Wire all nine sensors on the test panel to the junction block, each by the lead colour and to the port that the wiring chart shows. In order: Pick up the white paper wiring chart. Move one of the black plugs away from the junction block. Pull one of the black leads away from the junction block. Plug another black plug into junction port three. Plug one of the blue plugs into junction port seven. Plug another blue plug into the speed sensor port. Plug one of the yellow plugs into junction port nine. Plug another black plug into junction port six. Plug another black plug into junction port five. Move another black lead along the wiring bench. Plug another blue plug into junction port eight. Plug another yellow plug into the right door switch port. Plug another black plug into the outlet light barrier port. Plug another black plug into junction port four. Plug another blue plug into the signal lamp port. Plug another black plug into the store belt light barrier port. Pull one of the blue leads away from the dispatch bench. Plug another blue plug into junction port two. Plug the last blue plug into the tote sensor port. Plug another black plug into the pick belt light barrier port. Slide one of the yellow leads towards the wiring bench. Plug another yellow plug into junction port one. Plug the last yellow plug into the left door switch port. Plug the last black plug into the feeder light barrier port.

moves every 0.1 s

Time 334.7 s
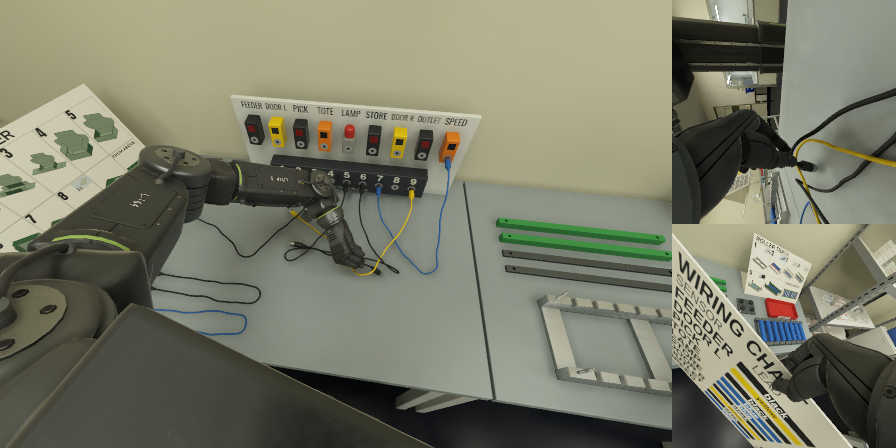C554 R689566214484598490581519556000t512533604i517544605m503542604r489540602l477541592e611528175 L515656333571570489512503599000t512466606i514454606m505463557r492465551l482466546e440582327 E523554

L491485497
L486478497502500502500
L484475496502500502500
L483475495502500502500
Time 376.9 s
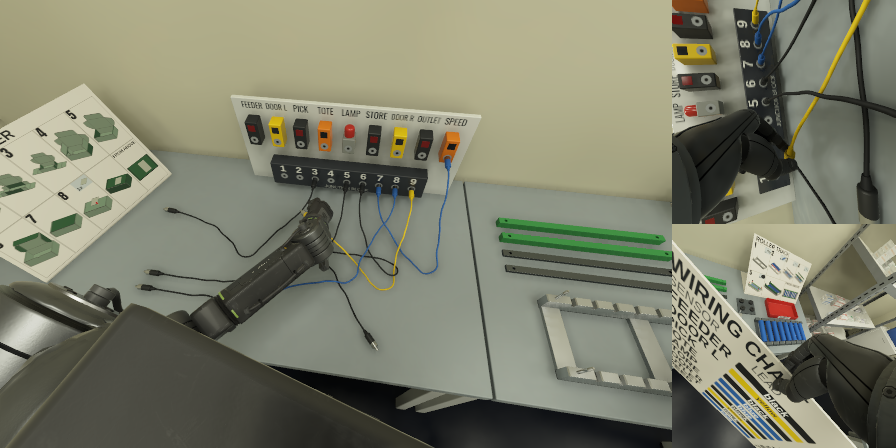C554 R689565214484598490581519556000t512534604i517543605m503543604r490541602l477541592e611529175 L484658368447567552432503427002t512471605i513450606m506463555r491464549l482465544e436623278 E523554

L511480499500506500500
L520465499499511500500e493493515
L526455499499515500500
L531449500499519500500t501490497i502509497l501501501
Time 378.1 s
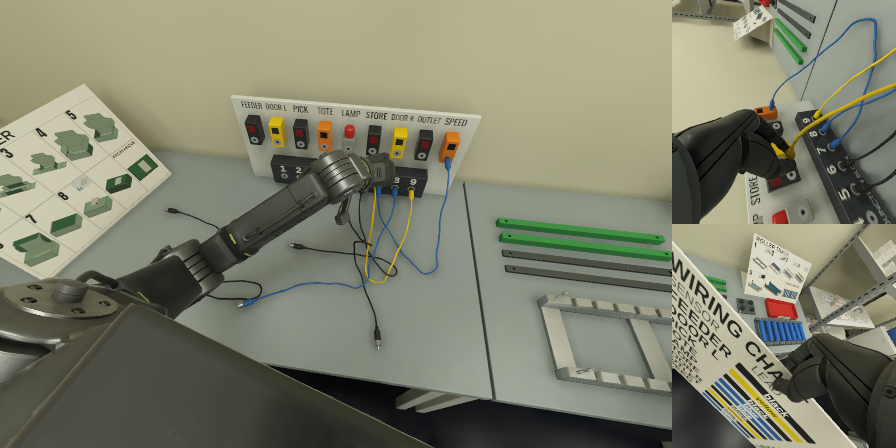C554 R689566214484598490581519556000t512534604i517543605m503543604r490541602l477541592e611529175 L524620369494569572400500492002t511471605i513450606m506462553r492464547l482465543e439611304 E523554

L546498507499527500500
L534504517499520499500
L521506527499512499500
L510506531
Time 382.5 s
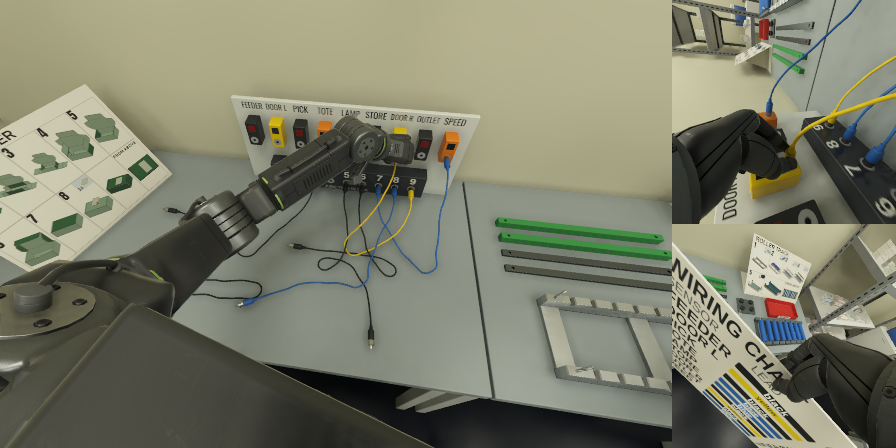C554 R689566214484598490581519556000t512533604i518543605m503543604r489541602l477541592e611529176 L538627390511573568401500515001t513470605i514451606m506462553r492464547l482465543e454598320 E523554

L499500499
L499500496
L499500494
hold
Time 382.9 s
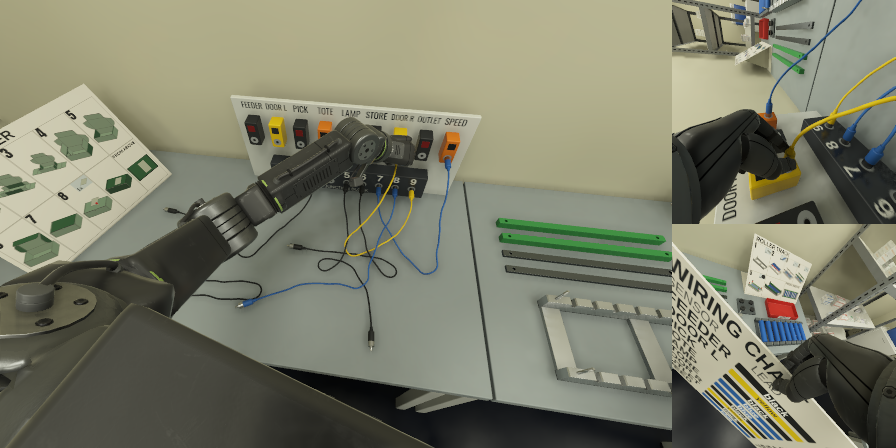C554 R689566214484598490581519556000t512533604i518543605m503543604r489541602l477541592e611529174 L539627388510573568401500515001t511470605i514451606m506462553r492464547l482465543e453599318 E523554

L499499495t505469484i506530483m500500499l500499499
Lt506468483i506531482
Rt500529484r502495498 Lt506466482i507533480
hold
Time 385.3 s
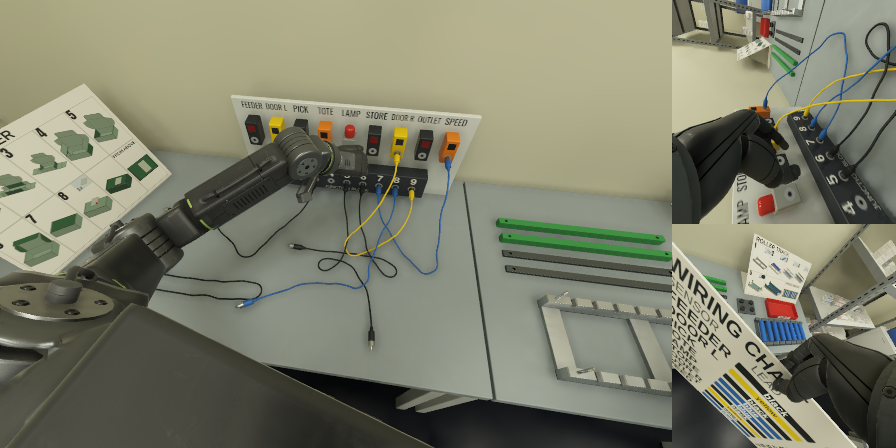C554 R689566214484598490581519556000t512533604i518543605m503543604r490541602l477541592e611529175 L508623374504576565400500506014t513479604i512442605m505464562r492466555l482468550e424600309 E523554

Rt501529484m501494497r501494497 L436509477497495501500e445487471
L436509478497495500500e445482470
L436509478497495500500
L442508480497495500500
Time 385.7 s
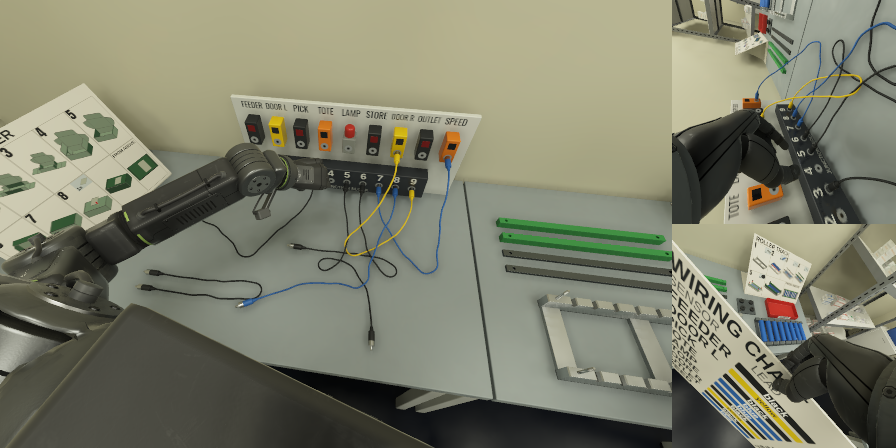C554 R689565214484598490581519556000t512533604i518543605m504543604r489541602l477541592e611529175 L489626368501577564400501501014t513479604i512442605m506464562r492466555l482468550e405594299 E523554

L453506484
L468504489498498500500
L482502494
hold
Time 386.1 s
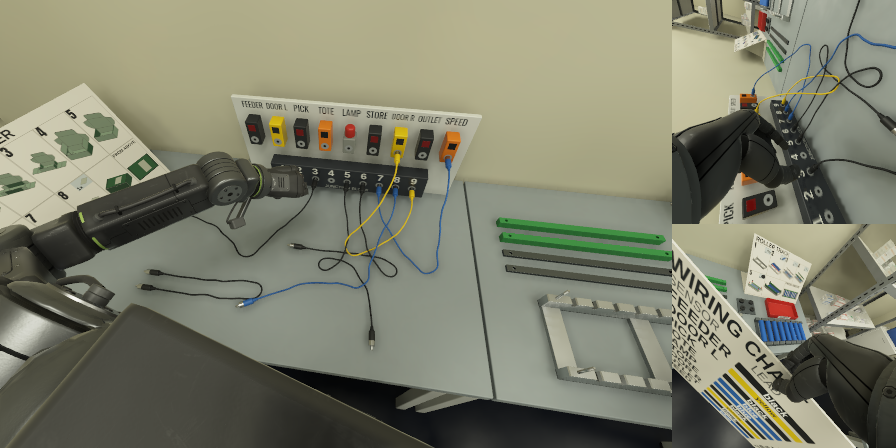C554 R690565214484598490581519556000t512533604i518543605m504543604r489541602l477541592e611529175 L477627364499579562400501498014t513479604i512442605m506464562r492466555l482468550e395586294 E523554

hold
hold
hold
L499503497501495500500
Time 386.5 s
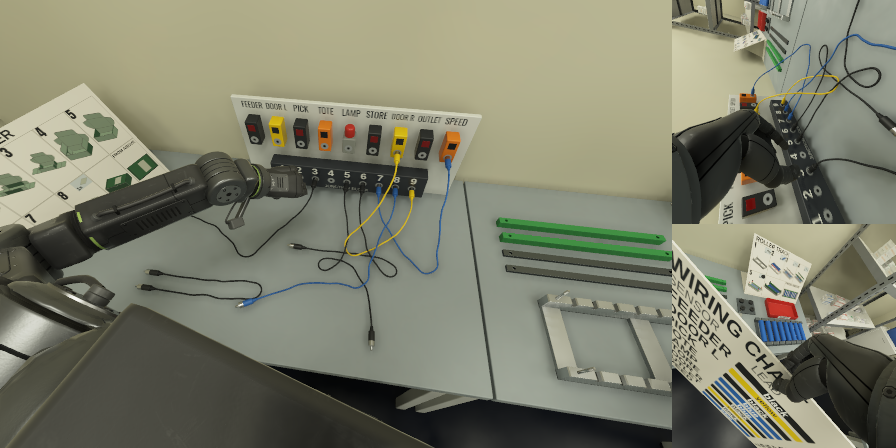C554 R690565214484598490581519556000t512533604i518543605m504543604r489541602l477541592e611529175 L476627364499579562400500497014t513479604i512442605m506464562r492466555l482468550e394585294 E523554

L501508495502490500500
L503514491503483500500
L504519489504477500500
L504523487505473500500
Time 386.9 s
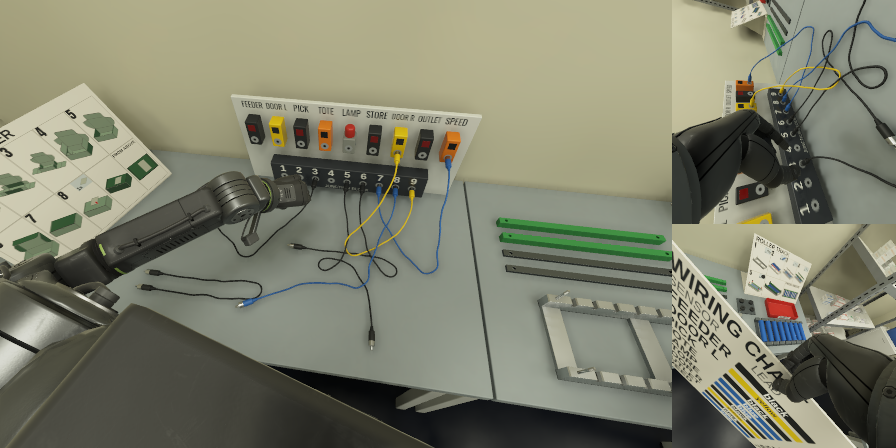C554 R690565214484598490581519556000t512533604i518543605m504543604r489541602l477541592e611529175 L477632361486577562403501478014t513479604i512442605m506464562r492466555l482468550e398595288 E523554

L504525486506470501500
L504527486506470502500
L504529486505470502500
L504532486505470503500
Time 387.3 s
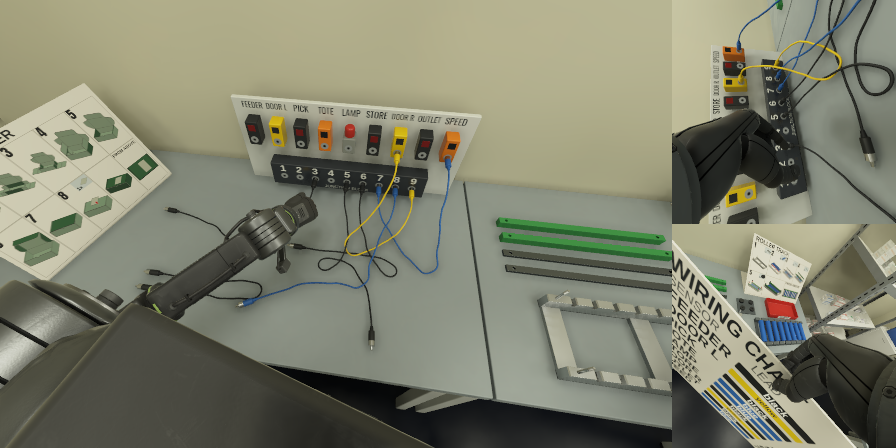C554 R690565214484598490581519556000t512533604i518543605m504543604r489541602l477541592e611529175 L478642357464573558416502446014t513479604i512442605m506464562r492466555l482468550e413614276 E523554

L504533486505470503500
L505535486505470504500
L505535486504472504500
L505529489504477503500
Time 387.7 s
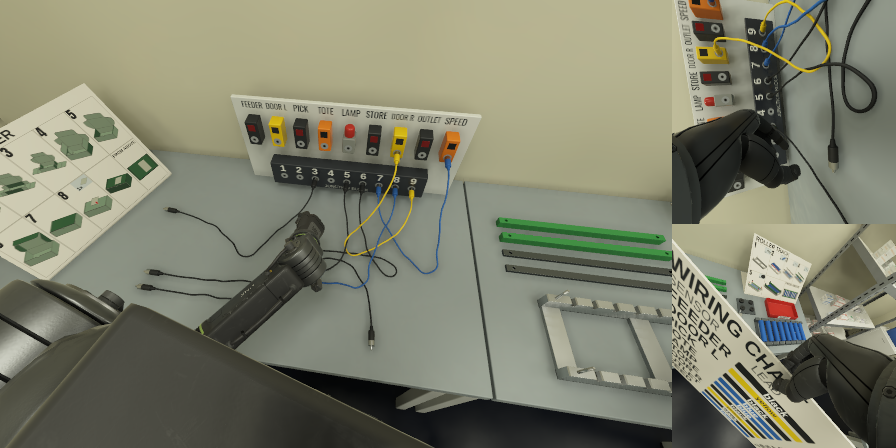C554 R689565214484598490581519556000t512533604i518543605m504543604r489541602l477541592e611529175 L479653352444569546439502421014t513479604i512442605m506464562r492466555l482468550e431625264 E523554

L503522491503483502500
L502513495502490502500
hold
hold
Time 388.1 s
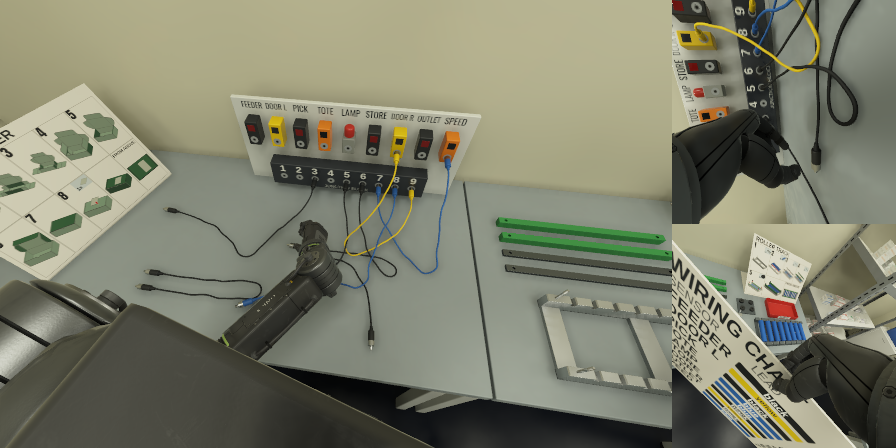C554 R689565214484598490581519556000t512533604i518543605m504543604r489541602l477541592e611529175 L480658350437566540448503414014t513479604i512442605m506464562r492466555l482468550e440627261 E523554

hold
hold
L495507501500501499500
L492515502500502499500
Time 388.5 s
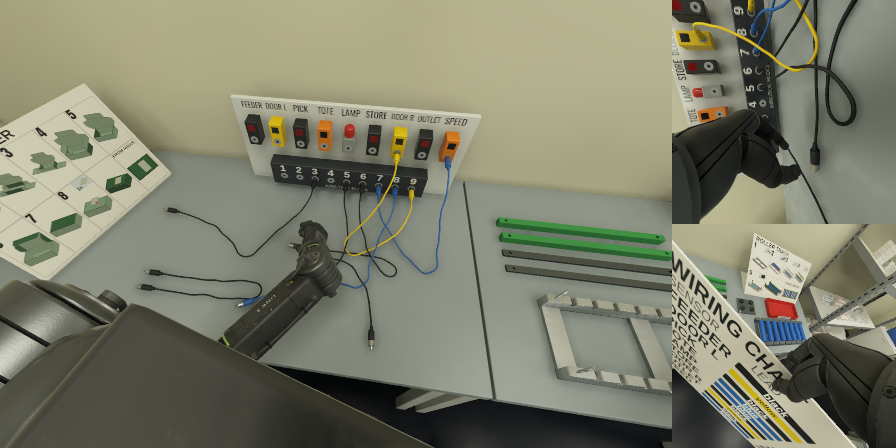C554 R689565214484598490581519556000t512533604i518543605m504543604r489541602l477541592e611529175 L479659351437567541448503415014t513479604i512442605m506464562r492466555l482468550e440627261 E523554

Rt502529484r502493496 L490521503
L491522503500502500500
L494520502
L497517500
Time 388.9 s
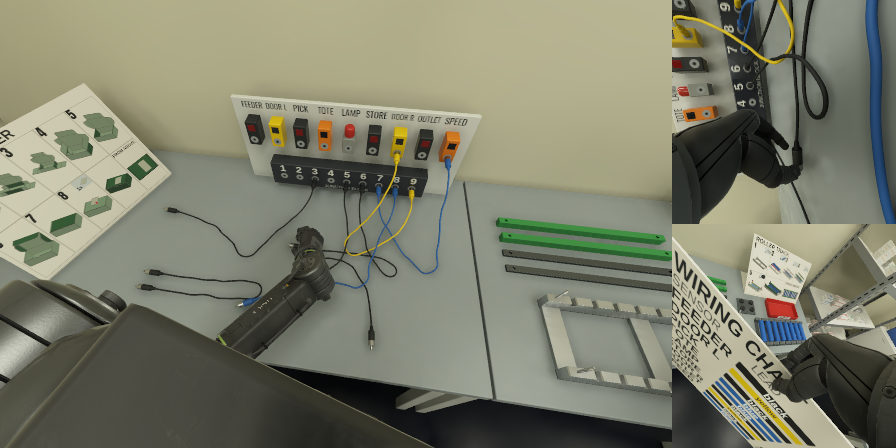C554 R689565214484598490581519556000t513533604i518543605m504542604r490540602l477541592e611529175 L477666352438566542446503416014t513479604i512442605m506464562r492466555l482468550e439626261 E523554

Rr501495497 L499511500
L499505499
hold
hold
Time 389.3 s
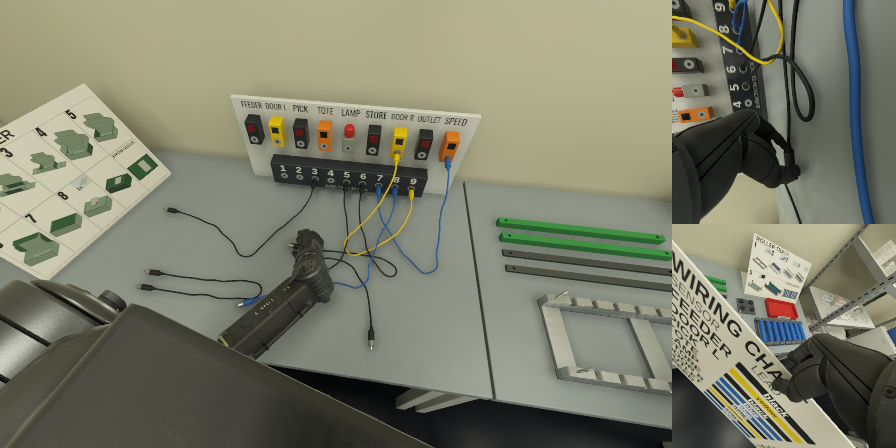C554 R689565214484598490581519556000t513533604i518543605m504542604r491540602l477541592e611529175 L477668352438567542446503416014t513479604i512442605m506464562r492466555l482468550e439626261 E523554

hold
L498500500t500500501
L498500501
hold
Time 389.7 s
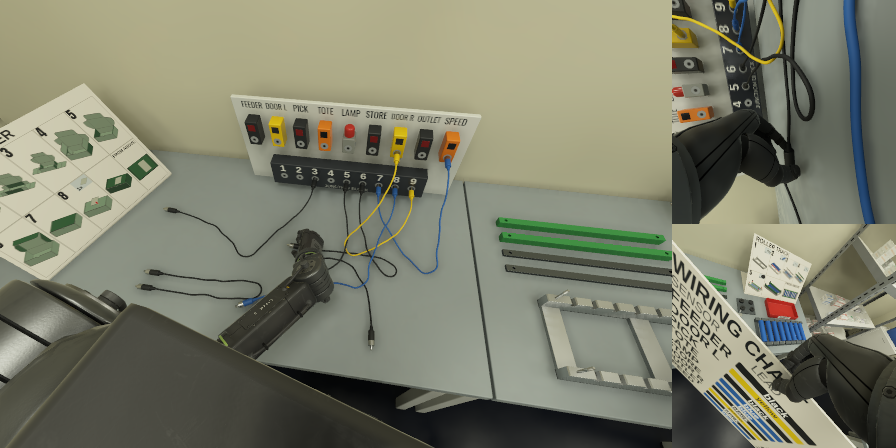C554 R689565214484598490581519556000t513533604i518543605m504542604r491540602l477541592e611529175 L477668352438567542446503416014t512479605i512442605m506464562r492466555l482468550e439626262 E523554

hold
Lt501499500
Lt501493500i501506500
hold
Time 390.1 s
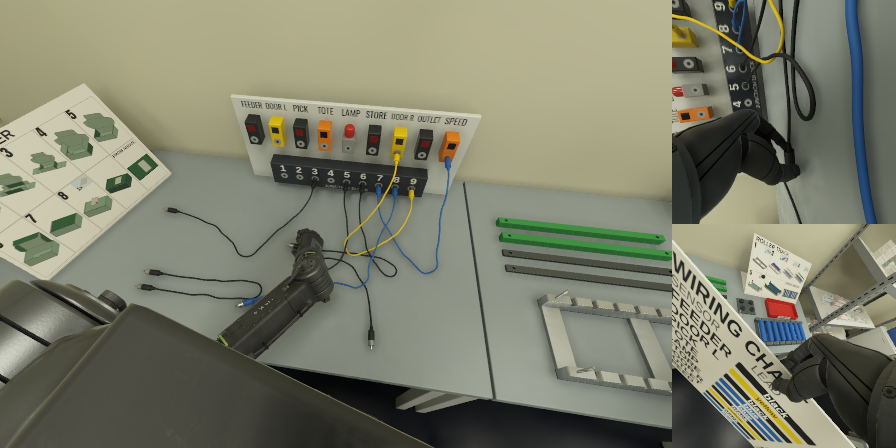C554 R689565214484598490581519556000t513533604i518543605m504542604r491540602l477541592e611529175 L477668352438567542446503416010t512477605i513445606m506464562r492466555l482468550e439626262 E523554

Lt500493500i500506500
Lt500493500i500506500
Lt501496499i500503499
Rt502530484r500496497 Lt501492497i501507497m500500498r500500499l500499499
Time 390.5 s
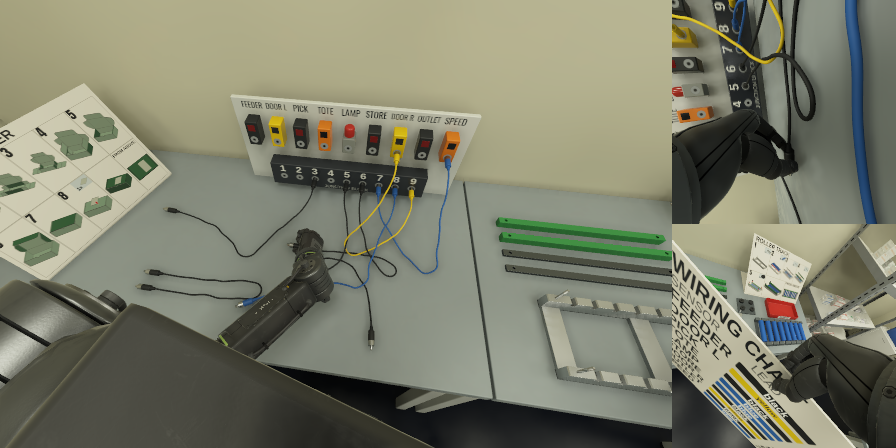C554 R689565214484598490581519556000t513533604i518543605m504542604r491540602l477541592e611529175 L477668352438567542446503416005t512473606i513448606m505464562r492466555l482468550e439626262 E523554

Lt502490496i502510496m500500497r500500497l501500498
Ll501499498
Lt502489497m500500497l501499498
Li501509497m500500497r500500498l501500498
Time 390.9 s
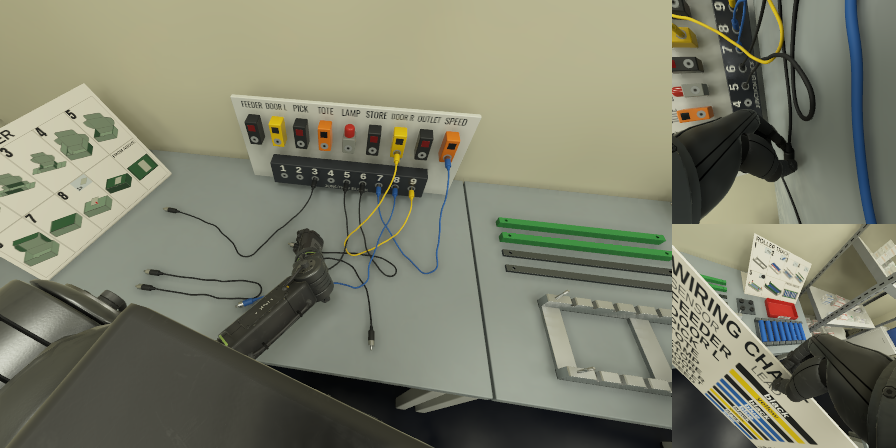C554 R689565214484598490581519556000t513533604i518543605m504543604r490541601l477541592e611529175 L477668352438567542446503416003t512472604i514449605m506463559r492466553l483467547e439626262 E523554

Rt502530483r500497498 Lt502490497r500500498l500500498
Lm500500497r500500498l500500498
hold
Lm500500497r500500498l500500498
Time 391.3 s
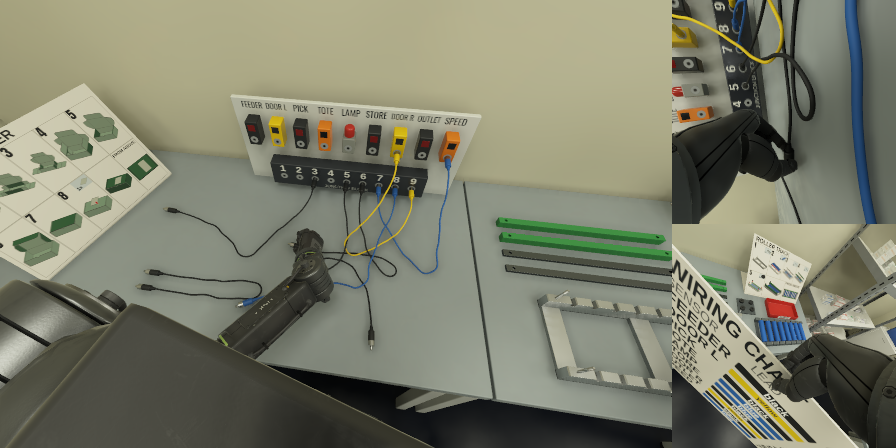C554 R689565214484598490581519556000t513533604i518543605m504543604r489541601l477541592e611529175 L477668352438567542446503416003t512472604i513449605m506463556r492466550l482466545e439626262 E523554

L500499499
L506497498
L512493497m500499498r500499498l500499499e504500504
L515485496e501499509
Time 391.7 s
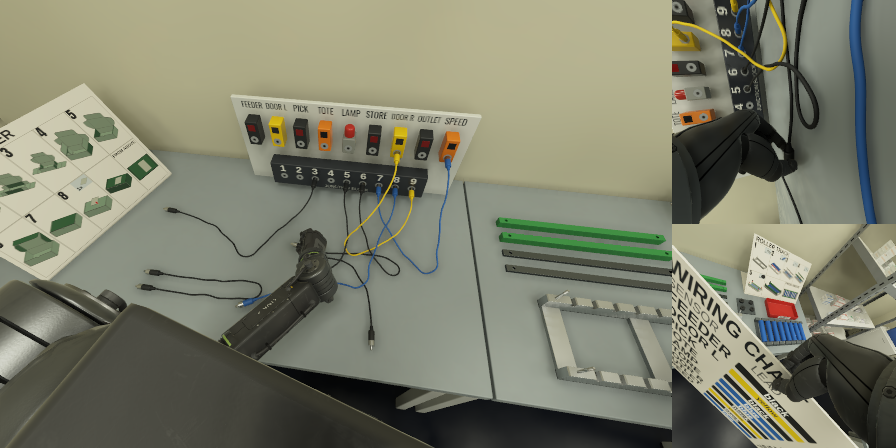C554 R689565214484598490581519556000t513533604i518543605m504543604r489541601l477541592e611529175 L480667351438567542446503416003t512472604i513449605m506463553r492466548l482466543e440627262 E523554

L515478496e501499509
L513474497
L510476497r499499499l500499500
L506483498
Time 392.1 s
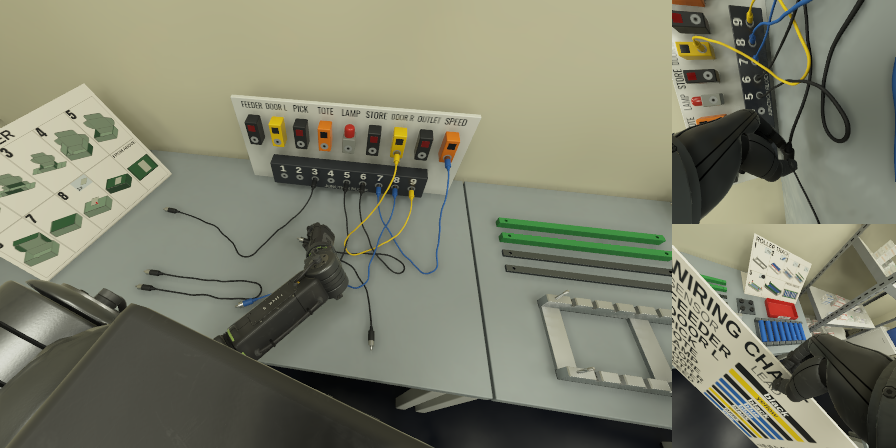C554 R689565214484598490581519556000t513533604i518543605m504543604r489541601l477541592e611529175 L484659350438567542446503416003t512472604i513449605m506462552r492465547l482465543e440627264 E523554

hold
hold
hold
hold
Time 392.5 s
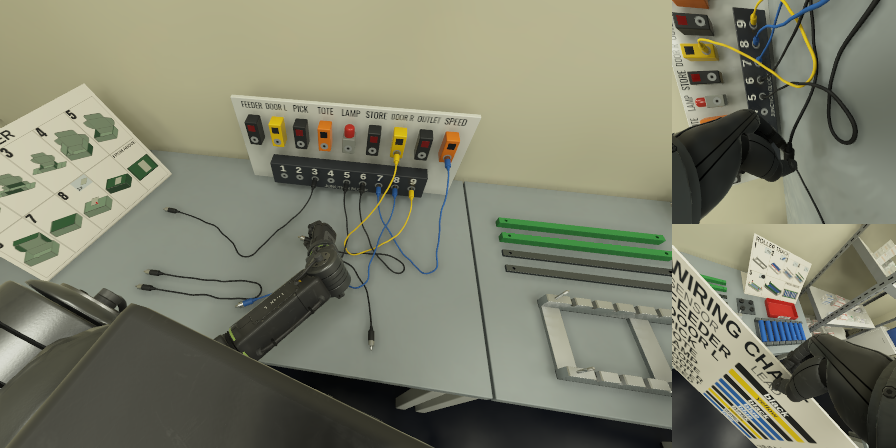C554 R689565214484598490581519556000t513533604i518543605m504543604r489541601l477541592e611529175 L485658350438567542446503416003t512472604i513449605m506462552r491464547l482465543e441627264 E523554

Rm500494496r501497499
hold
L501497498499503499500
L506493496499508499500
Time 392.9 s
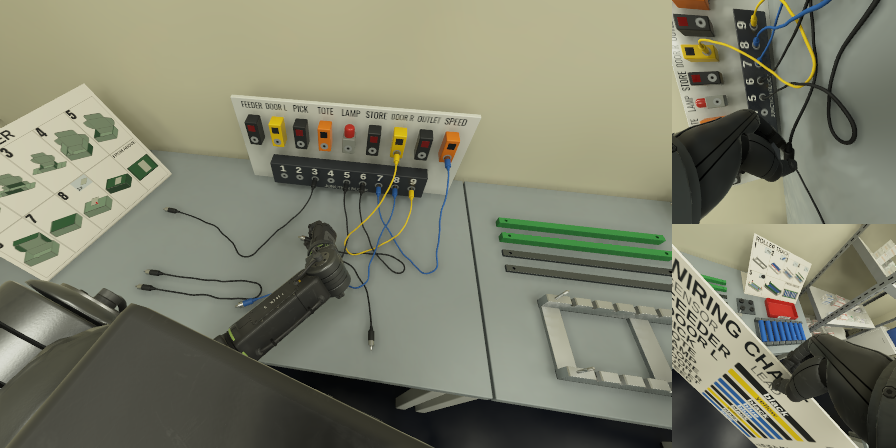C554 R689565214484598490581519556000t513533604i518543605m505543604r489541601l477541592e611529175 L485658350439567543445503417003t512472604i513449605m506462552r491464547l482465543e441627264 E523554

L513486493499515499500
L520480489499522499500
L525475486498527499500
L528472485498530499500t502489497i502511497r500499500
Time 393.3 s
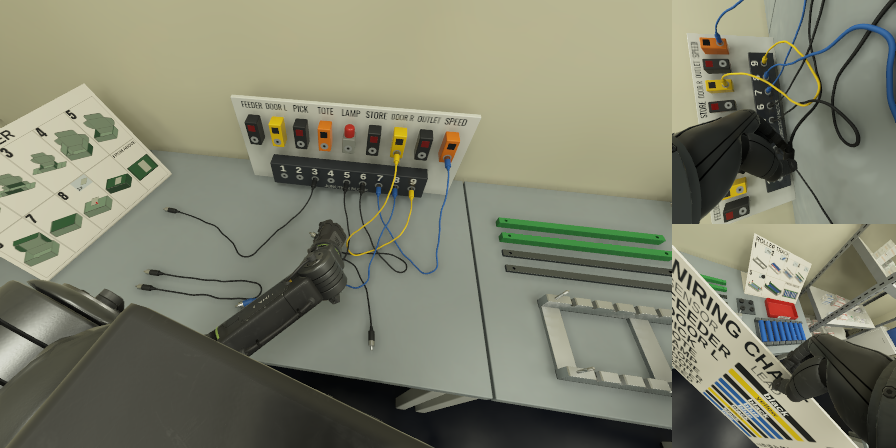C554 R689565214484598490581519556000t513533604i518543605m505543604r489541601l477541592e611529175 L493651347452568555426502433003t512471604i513449605m506462552r491464547l482465543e435625265 E523554

L530471485498532499500t502488496i502512496
L530470486498532499500t501487496i502513496
L530470486498532500500
L529470487498532500500t502487496
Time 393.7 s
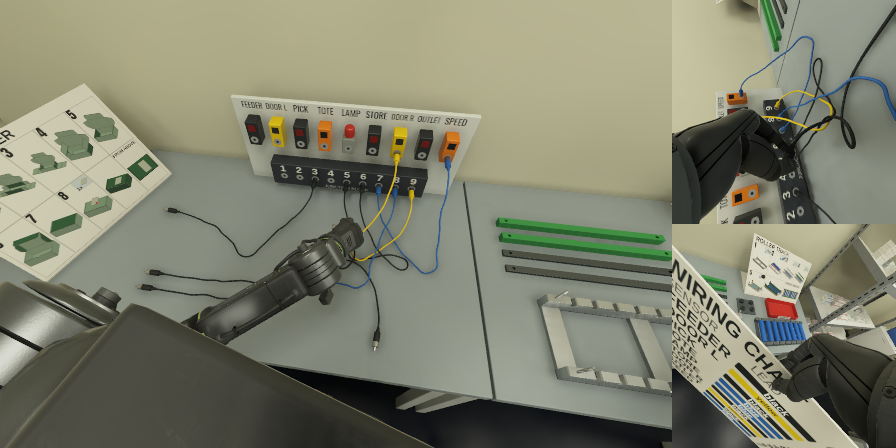C554 R689565214484598490581519556000t513533604i518543605m505543604r489541601l477541592e611529175 L504641342475569568406501465002t511471604i513450605m506462552r491464547l482465543e428622272 E523554

L530470488497532500500
L532470490497533500500
L537469497497531499500
L543470509498527499500
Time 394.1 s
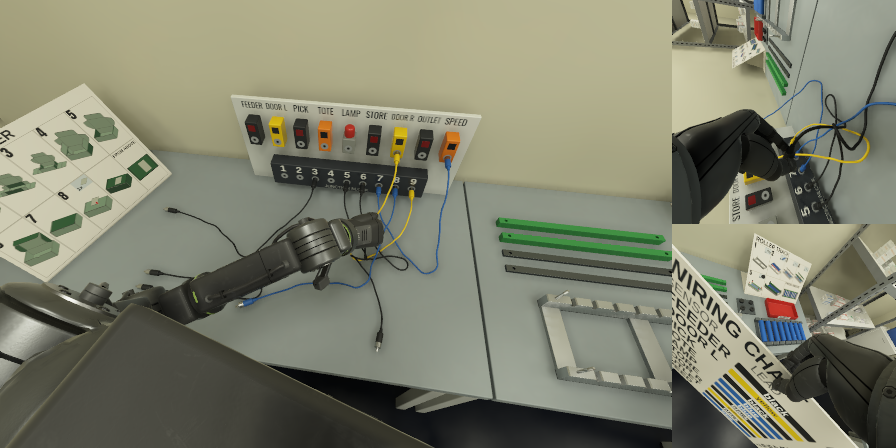C554 R689565214484598490581519556000t513533604i518543605m505543604r489541601l477541592e611529175 L515632340497571570400500496002t511471604i513450605m506462552r491464547l482465543e425616286 E523554

L548473522498520499500
L550478533498513500500
L550482540
L548484544
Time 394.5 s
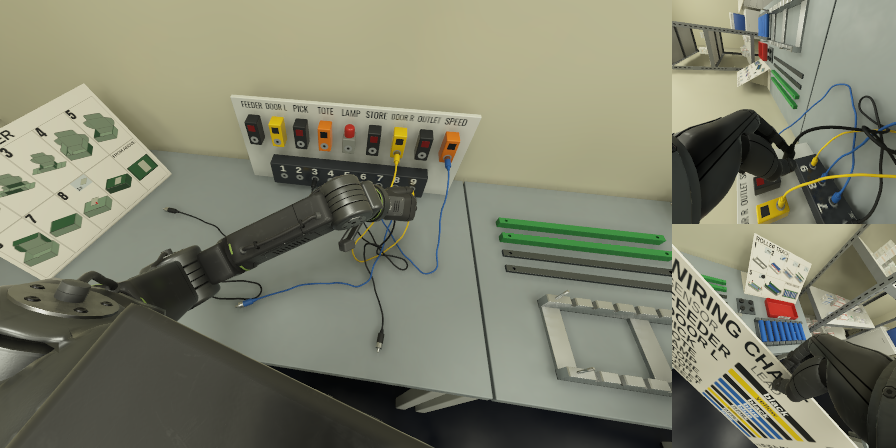C554 R689565214484598490581519556000t513533604i518543605m505543604r489541601l477541592e611529175 L534624351510573568401499515002t511471604i513450605m506462552r491464547l482465543e437612302 E523554

L545487545500501499500
L541489546
L534493546
L526496543
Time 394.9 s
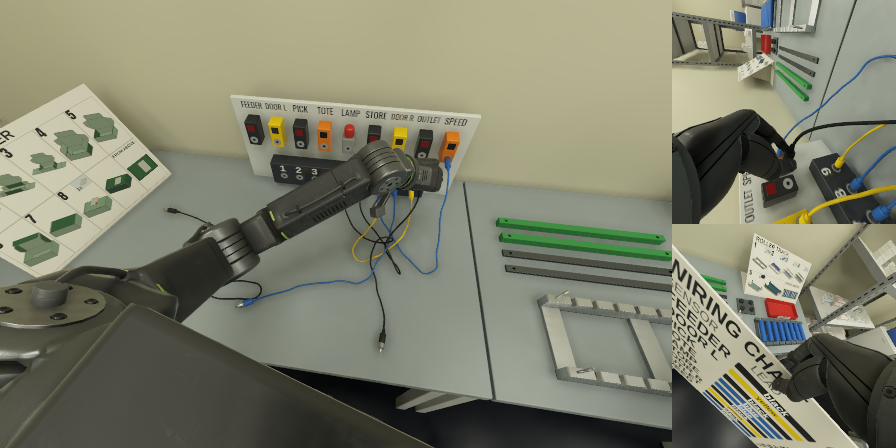C554 R689565214484598490581519556000t513533604i518543605m505543604r489541601l477541592e610529175 L548621366510573568401500516002t511471604i513450605m506462552r491464547l482465543e454606311 E523554

L517499539
L510502534
L504502526
L501501516
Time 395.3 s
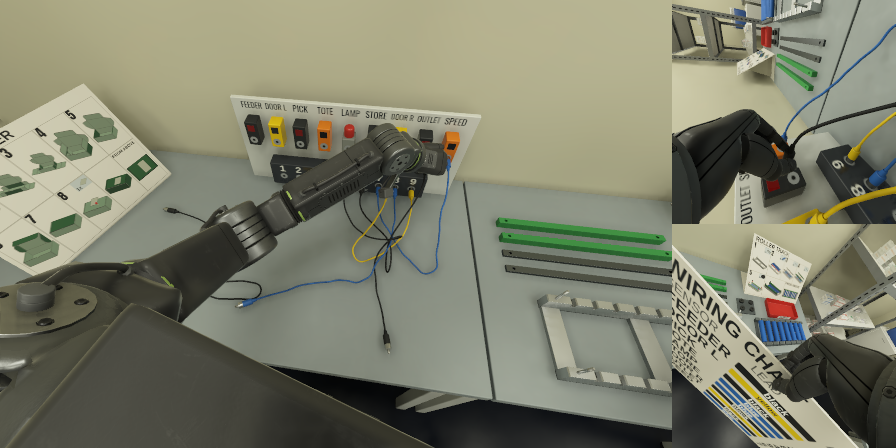C554 R689565214484598490581519556000t513533604i518543605m505543604r489541601l477541592e610529174 L552622377511573568401500516002t511471604i513450605m506462552r491464547l482465543e461601315 E523554

hold
hold
hold
hold
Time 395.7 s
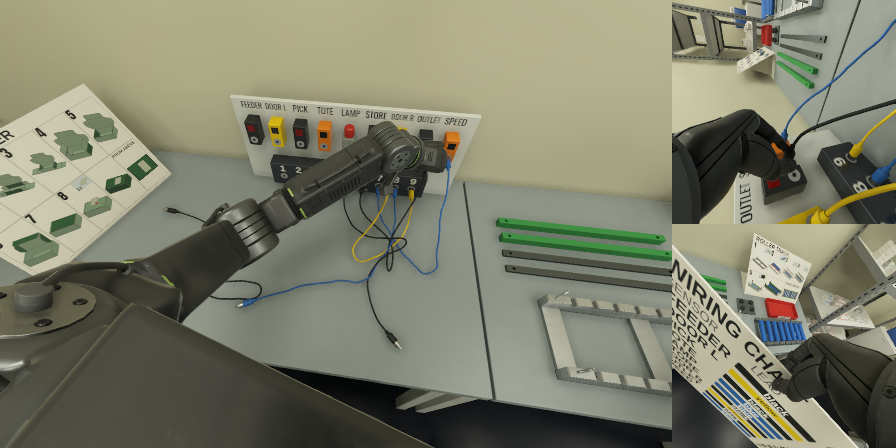C554 R689565214484598490581519556000t513533604i518543605m505543604r489541601l477541592e610529175 L553622378511572568401500516002t511471604i513450605m506462552r491464547l482465543e462600316 E523554

hold
hold
hold
hold
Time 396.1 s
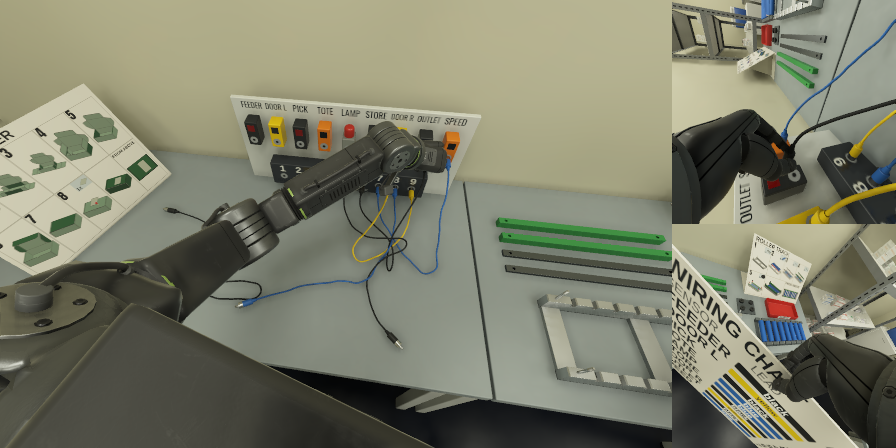C554 R689565214484598490581519556000t513533604i518543605m505543604r489541601l477541592e610529175 L553622378511572568401500515002t511471604i513450605m506462552r491464547l482465543e462600316 E523554

hold
hold
Lt504488496i502513495
hold
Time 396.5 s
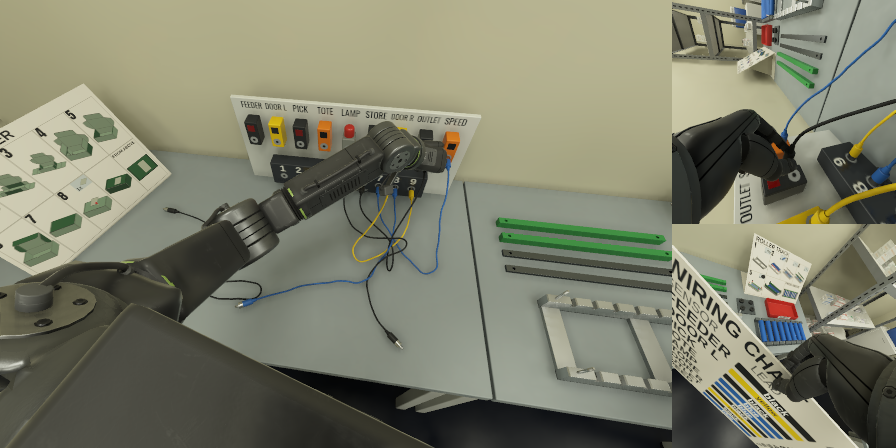C554 R689565214484598490581519556000t513533604i518543605m505543604r489541601l477541592e610529175 L553622378511572568401500515002t512471604i513450605m506462552r491464547l482465543e462600316 E523554

L499501501497501500500
L499504504494502501500
L499506507490504502500
L500508510487506502500
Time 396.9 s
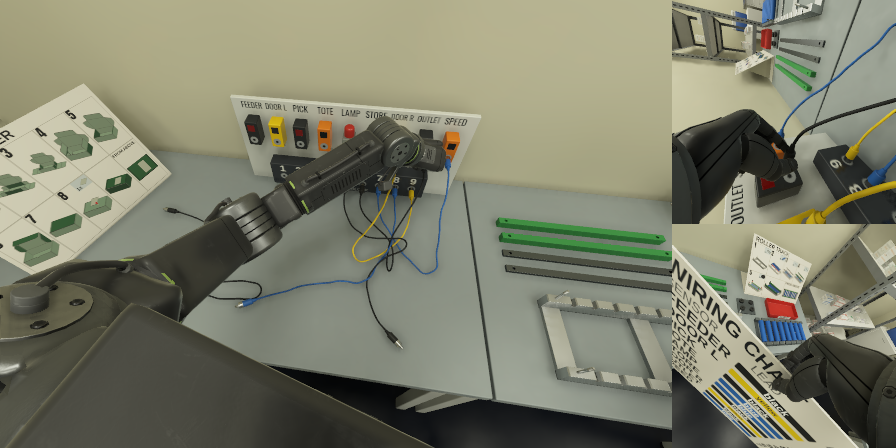C554 R689565214484598490581519556000t513533604i518543605m505543604r489541601l477541592e610529175 L553624380511578562402500518002t513471604i513450605m506462552r491464547l482465543e463598317 E523554

L500507509487505502500
L499505507490504501500
hold
L498500501497501500500
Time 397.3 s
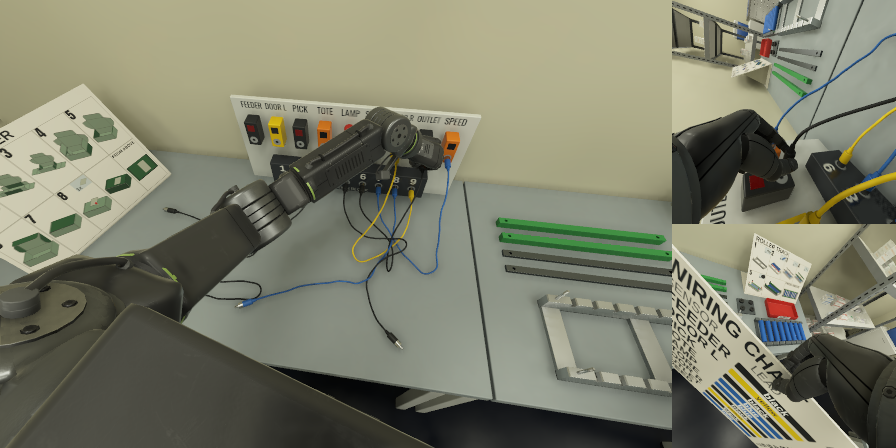C554 R689565214484598490581519556000t513533604i518543605m505543604r489541601l477541592e610529174 L553626382513584553403500523002t513471604i513450605m506462552r491464547l482465543e467593320 E523554

hold
hold
hold
hold
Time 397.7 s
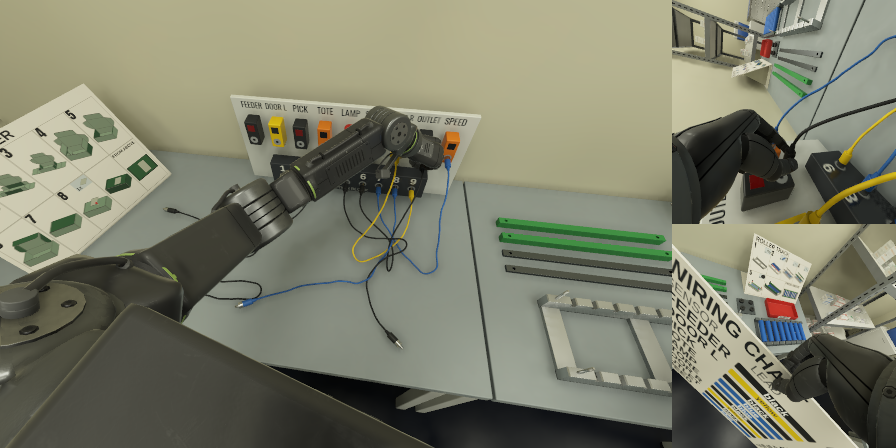C554 R689565214484598490581519556000t513533604i518543605m505543604r489541601l477541592e610529174 L553626382513584552403501523002t513471604i513450605m506462552r491464547l482465543e468593320 E523554

hold
L499499501t501487495
L500498503
L500498504
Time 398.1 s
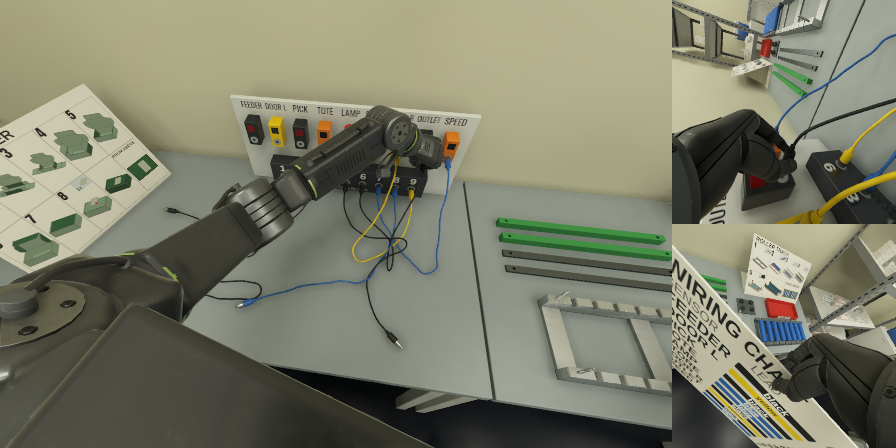C554 R689565214484598490581519556000t513533604i518543605m505543604r489541601l477541592e610529174 L554626383513584552403500523002t512471604i513450605m506462552r491464547l482465543e468593320 E523554

L500498505
L499499505
Rt502531482i497478487m499493496r501497499 L499499504
L499500504
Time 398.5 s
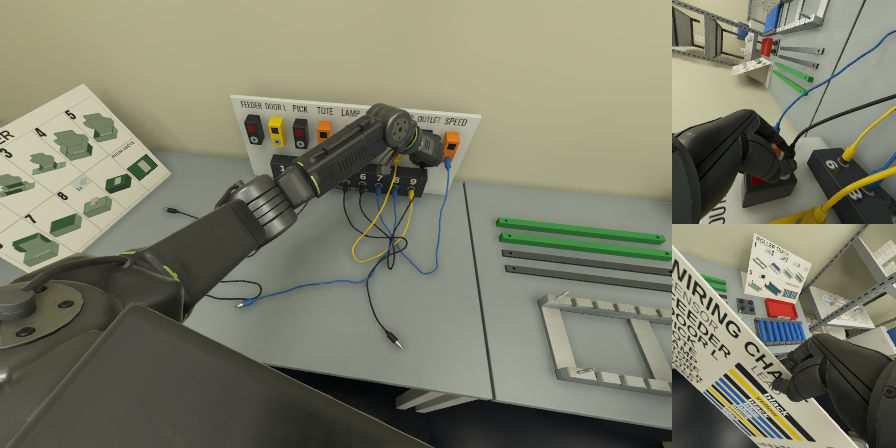C554 R689565214484598490581519556000t513534604i518543605m504543604r490542602l477541592e610529174 L554626384513585552403500523002t512471604i513450605m506462552r491464547l482465543e470591321 E523554

L499500504
Rm501495498
hold
hold
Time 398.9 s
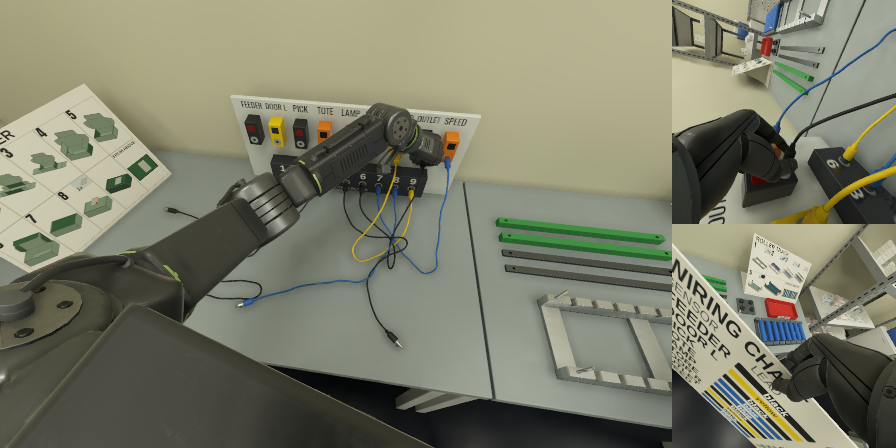C554 R689565214484598490581519556000t513534604i518543605m504543604r490542602l477541592e610529175 L554626385513584552403501523002t513471604i513450605m506462552r491464547l482465543e471591321 E523554

Lt502484495i503515494m500500501
Rm500494496 L497500502t503474489i505525488r500500501
L497500504t503469485i506529483
L497500507t503469484i506530482r500500499
